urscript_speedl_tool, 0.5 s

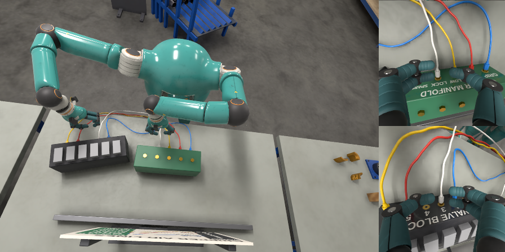R -320 819 378, 31 95 3, 91 -31 28, 23, tips 0 -21 129, 12 19 130, -12 20 130. L 2 815 361, 17 99 -5, 97 -17 -15, 24, tips 0 21 129, 12 -20 130, -12 -20 130. Base. Camera 924, 15 88 45, 99 -17 0

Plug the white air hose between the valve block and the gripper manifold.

speedl(in_tool([0.086, 0.053, -0.165, 0.00, 0.00, 0.00]), a=5) # right
rq_move(208) # right
set_thumb([0.000, 0.000, 0.000]) # right
set_index([0.000, 0.000, 0.000]) # right
set_middle([0.000, 0.000, 0.000]) # right
speedl(in_tool([0.079, 0.105, -0.148, 0.00, 0.00, 0.00]), a=5) # left
rq_move(207) # left
set_thumb([0.000, 0.000, 0.000]) # left
set_index([0.000, 0.000, 0.000]) # left
set_middle([0.000, 0.000, 0.000]) # left
set_base([0.000, 0.000, 0.000])
